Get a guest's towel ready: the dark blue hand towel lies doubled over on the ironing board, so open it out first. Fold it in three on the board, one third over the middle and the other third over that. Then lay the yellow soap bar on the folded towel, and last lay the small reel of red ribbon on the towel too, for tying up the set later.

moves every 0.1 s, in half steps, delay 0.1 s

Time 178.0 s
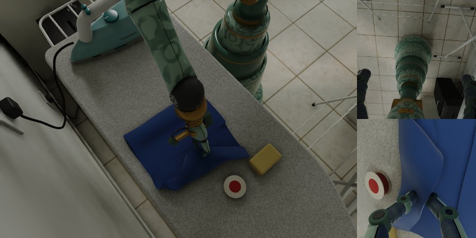C569 R516654287523585453447552567000t500496597i500504599e484583356 L618598354500600500422500437083t500550596i500451597e653578401

hold
hold
hold
hold
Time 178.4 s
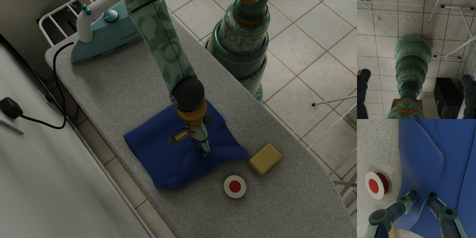C569 R516654287523585453447552567000t500496597i500504599e484583356 L618598354500600500422500437083t500550596i500451597e653578401

hold
hold
hold
hold
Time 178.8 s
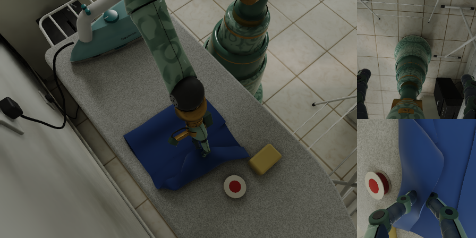C569 R516654287523585453447552567000t500496597i500504599e484583356 L618598354500600500422500437083t500550596i500451597e653578401

hold
hold
hold
hold
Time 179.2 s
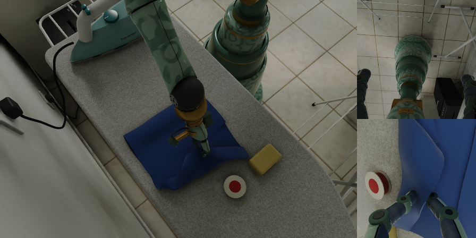C569 R516654287523585453447552567000t500496597i500504599e484583356 L618598354500600500422500437083t500550596i500451597e653578401

hold
hold
hold
hold
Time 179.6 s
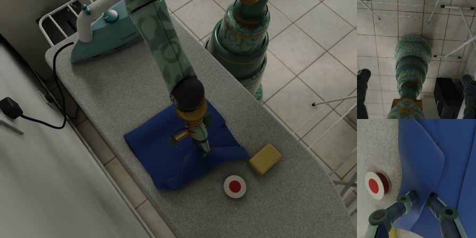C569 R516654287523585453447552567000t500496597i500504599e484583356 L618598354500600500422500437083t500550596i500451597e653578401

hold
hold
hold
hold
